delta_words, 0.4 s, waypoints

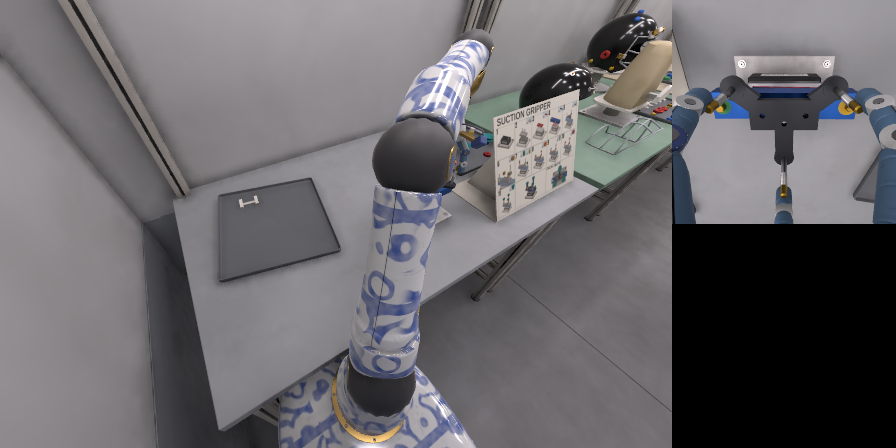R 249 374 550, 0 100 1, -100 0 0, 136, tips 0 -76 148, 66 38 148, -65 37 148. Base. Head -30 47. Camera 554, 0 73 68, 100 0 0

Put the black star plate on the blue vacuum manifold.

R down 2 tipaway 0 close 15t500508502i490492503m508495502 B500500500
